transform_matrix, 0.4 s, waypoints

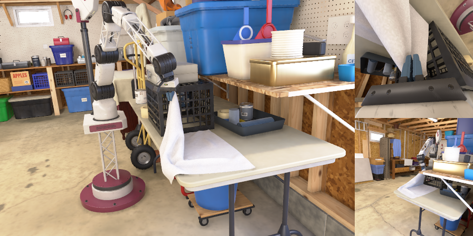R 352 -876 981, 17 20 -96, -77 64 0, 3. Camera -3 -2274 1270, 25 93 -27, 96 -28 -6
matrix: -0.616 -0.770 0.168 0.352 -0.743 0.638 0.203 -0.876 -0.263 0.000 -0.965 0.981; gripper: 0.003

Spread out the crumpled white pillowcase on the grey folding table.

matrix: -0.627 -0.767 0.135 0.334 -0.750 0.642 0.162 -0.874 -0.211 0.000 -0.977 1.007
